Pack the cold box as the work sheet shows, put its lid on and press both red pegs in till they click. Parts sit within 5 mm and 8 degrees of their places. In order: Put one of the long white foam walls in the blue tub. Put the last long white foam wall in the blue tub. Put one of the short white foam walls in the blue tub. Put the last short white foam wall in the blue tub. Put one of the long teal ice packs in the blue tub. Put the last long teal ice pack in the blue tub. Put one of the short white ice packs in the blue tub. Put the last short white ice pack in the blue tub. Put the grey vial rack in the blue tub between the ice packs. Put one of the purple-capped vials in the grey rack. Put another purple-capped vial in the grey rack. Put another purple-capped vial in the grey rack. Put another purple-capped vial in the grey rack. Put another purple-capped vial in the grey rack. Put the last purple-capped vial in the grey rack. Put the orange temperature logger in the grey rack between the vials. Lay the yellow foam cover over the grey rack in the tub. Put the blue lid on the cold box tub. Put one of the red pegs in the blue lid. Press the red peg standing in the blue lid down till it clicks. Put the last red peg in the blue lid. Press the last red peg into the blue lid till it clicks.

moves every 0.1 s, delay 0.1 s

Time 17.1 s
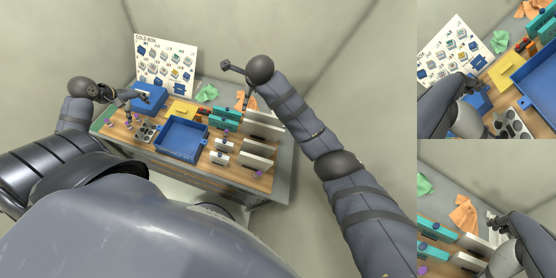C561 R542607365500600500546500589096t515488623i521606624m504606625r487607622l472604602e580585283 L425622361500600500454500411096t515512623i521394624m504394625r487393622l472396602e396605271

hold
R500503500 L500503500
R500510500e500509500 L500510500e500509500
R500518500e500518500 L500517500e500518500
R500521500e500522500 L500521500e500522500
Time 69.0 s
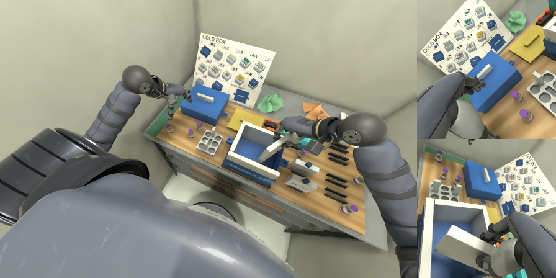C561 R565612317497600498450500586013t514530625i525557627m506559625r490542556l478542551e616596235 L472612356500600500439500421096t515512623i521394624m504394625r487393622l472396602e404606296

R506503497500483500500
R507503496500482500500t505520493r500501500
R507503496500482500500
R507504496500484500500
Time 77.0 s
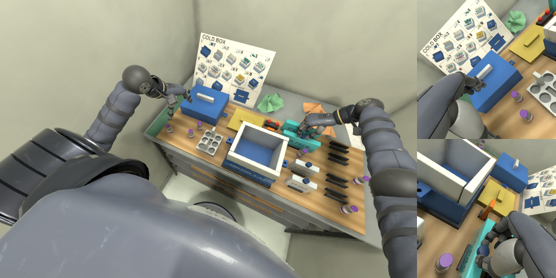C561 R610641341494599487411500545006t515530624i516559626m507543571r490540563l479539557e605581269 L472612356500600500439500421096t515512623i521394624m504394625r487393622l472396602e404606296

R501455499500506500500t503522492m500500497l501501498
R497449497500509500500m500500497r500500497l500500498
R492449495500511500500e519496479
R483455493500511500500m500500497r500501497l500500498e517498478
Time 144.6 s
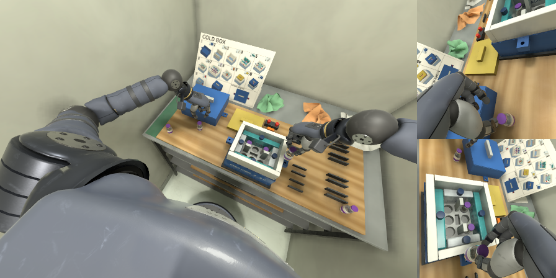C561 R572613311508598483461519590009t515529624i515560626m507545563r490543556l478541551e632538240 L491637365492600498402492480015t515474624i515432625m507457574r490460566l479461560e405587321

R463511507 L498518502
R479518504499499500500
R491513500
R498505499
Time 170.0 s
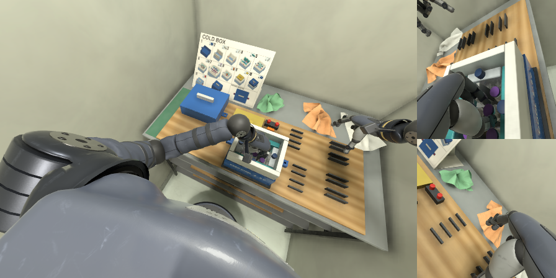C561 R627618325499600500512500599096t515488623i524606624m506607625r490540566l479539559e635548224 L550643318499600501400499498007t515468625i515437625m507455563r490457556l478458551e452618309

L500504499
hold
hold
hold
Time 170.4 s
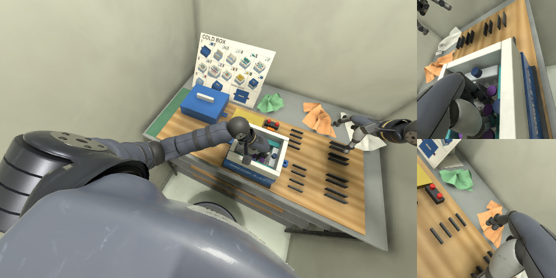C561 R627618325499600500512500599096t515488623i524606624m506607625r490540566l479539559e635548224 L550645318499600501400499498007t515468625i515437625m507455563r490457556l478458551e451618308

Rt500505501i500497501m500498500 L500499500t502486496i502514496
R499499500t500515501i500485501m500490500 L500498500t501494498i501506498
Rt500516501i500484501m500488500 Lt500501500i500499500
Rt500513500i500487500m500488500 Lt500502500i500498500
Rt500512500i500488500m500488500 Lt500503500i500497500
R498500502t500514500i500487500m500488500 L500497500t500503500i500496500
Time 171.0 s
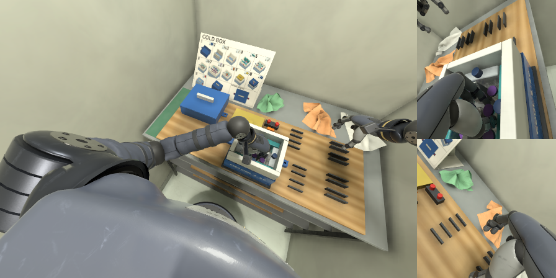C561 R627618325499600500512500599073t515504624i524590625m506595625r490540566l479539559e635548224 L550644318499600501400499498010t514470625i515435626m507455563r490457556l478458551e452618308

R487502507500502500500t500508500i500488500m500488500 L500485501t500505500i500496500m500500502r500501502l500501501
R475504513500504500500t500504500i500495500m500488500 L500472503t501503500i500496500m500502507r500502506l501502505
R465505520500506500500t500503500i500496500m500495500 L498462506500498500500m500502507r500501504l500501503
R459506525500507499500m500495500 L495459511500495500500i500501500m500501507r500503504l501502503
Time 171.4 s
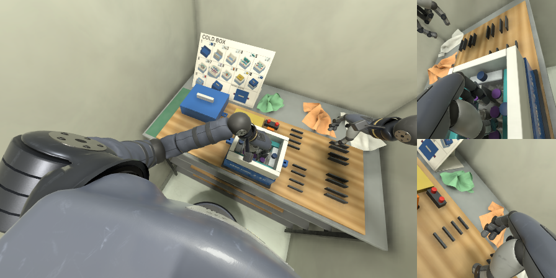C560 R621619328499600500515500599047t515515624i524576625m506579625r490540566l479539559e634549228 L550638318499600501400499498016t515474625i515431625m507456566r490458558l478459553e453617311

R456508526500507499500t500503500e489507540 L485470523499491500500m500500505r500502504l501501504
R455509526500507500500i500498500e486506542 L476485536499488500500m500500502l501501504
R454508526500507500500t501507499i499496499m500496499r500501498l500500498 L472493543500486500500m500500502
R454509526500507500500t500502500i500499500m500499500r500501500l501500500 L472494545500486500500r500500502
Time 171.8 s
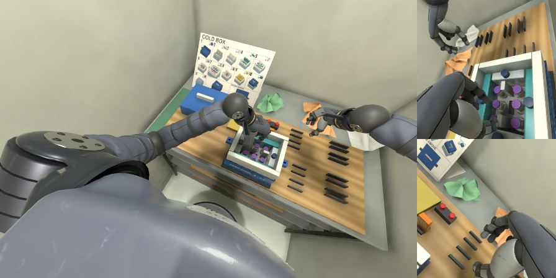C561 R603622339500600500525500597041t515518624i524574625m506575625r490540566l479539559e630552245 L544625328499600500401499485015t515474625i515431625m507457573r490461564l479461558e451613316

R455509525500507500500t500499500i500502500r500500501l500500501 L474495546500486500500l500500501
R457510522500507500500m500502501e474511539 L475495546500486500500r500499501
R466520517500508500500e475513532 L475494544500486500500r500499501
R476530511501508500500 L473494542501486500500
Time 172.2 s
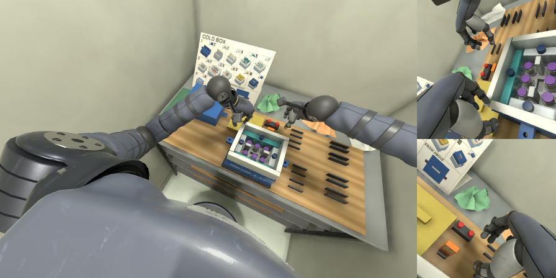C561 R583626350499600500536501593039t515520624i524574625m506574625r490540566l478539560e620557263 L533622348500600500406499465015t515474625i515431625m507457574r490460566l479461559e443610319

R487533505501506500500 L473494542501486500500
R497527501500504500500 L473494543500487500500
R501515499500502500500 L474494544500487500500
L475495542501487500500
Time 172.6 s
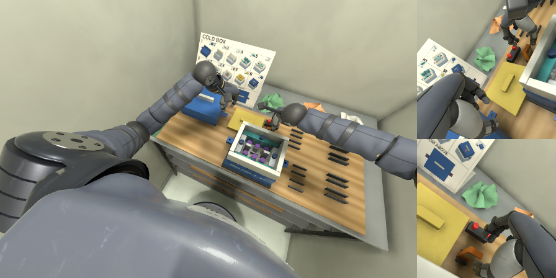C561 R577639353499600500544501590041t515519624i524574625m506574626r490540566l478539560e613566269 L521620367500600499416500446015t515474625i515431625m507457574r490460566l479461560e437606322

R500500500 L478496534501489500500
R500500500 L483497524500491500500
L491498513
hold
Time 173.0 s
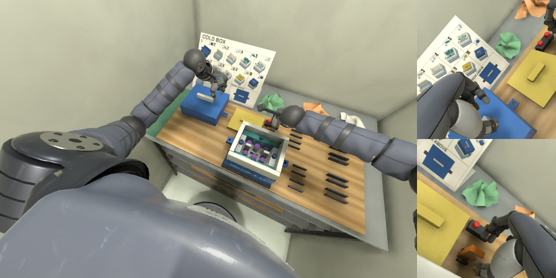C561 R577640353499600500545500589041t515519624i524574625m506574626r490540566l478539560e613567269 L512618382500600499426500432015t515474625i515431625m507457574r490460566l479461560e435603325

hold
hold
hold
Lt500504500i500495501m499500504
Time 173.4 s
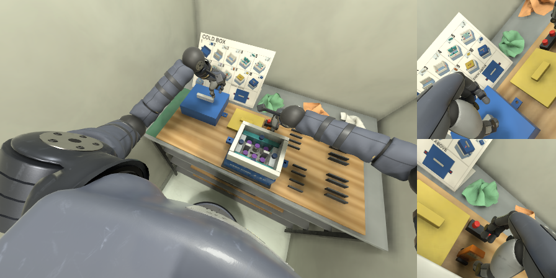C561 R577640353499600500545500589041t515519624i524574625m506574626r490540566l478539560e612567269 L511618384500600500427500432015t515474625i515431625m507457574r490460566l479461560e435603325

Lt499515502i500483502m498495523
Lt500528501i503475501m497472544
Lt500530499i507471498m500448544
Lt501523496i505482497m501448526
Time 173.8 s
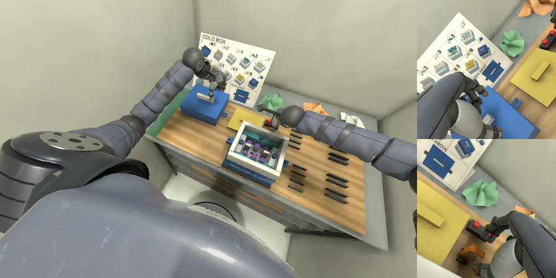C561 R577640353499600500545500589041t515519624i524574625m506574626r490540566l478539560e612567269 L511618383500600500427500432054t515495627i517410627m505443610r490460566l479461560e435603325

Lt500512497i505489497m502464507
Lm501482500
hold
Rt500503500i500498500m500497499
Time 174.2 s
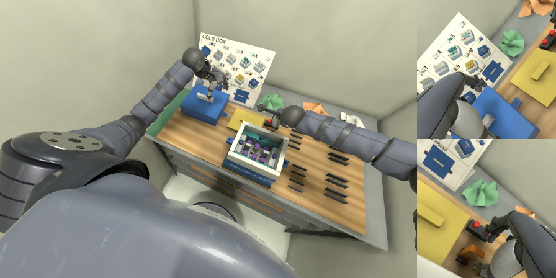C561 R577640353499600500545500589041t515519624i524574625m506574626r490540566l478539560e613567269 L511618383500600500427500432096t515512623i523394624m506394625r490460566l479461560e435603325

R500506500t500505500i500496500m500494499
R500513501t500505500i500496500
R499514501t500504500i500496500m500496500
R499510500t500504500i500496500m500496500
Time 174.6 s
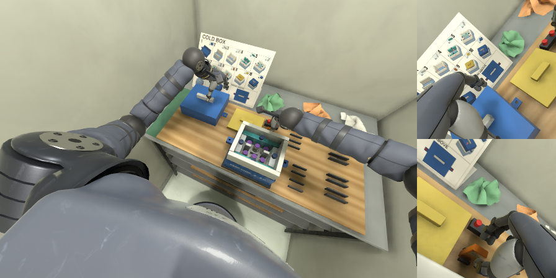C561 R577644354499600500545500589031t515524624i524570625m506569625r490540566l478539560e612568269 L511618383500600500427500432096t515512623i524394624m506394625r490460566l479461560e435603325

R500506500i500496500m500496500
Rt500504500i500496500m500496500
Rt500504500i500496500m500496500
Rt500504500i500496500m501496500
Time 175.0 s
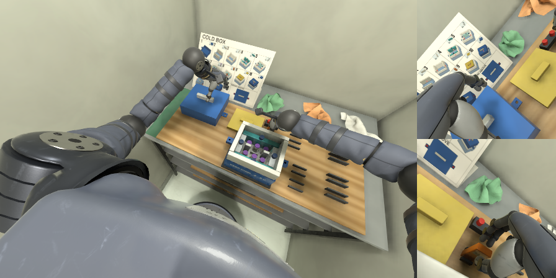C561 R577646354499600500545500589022t515528624i524566625m506564625r490540566l478539560e611570270 L511618383500600500427500432096t515512623i524394624m506394625r490460566l479461560e435603325

Rt500504500i500496500m501496500
Rt500504500i500496500m500496500
Rt500504500i500496500m500496500
Rt500504500i500496500m500496500
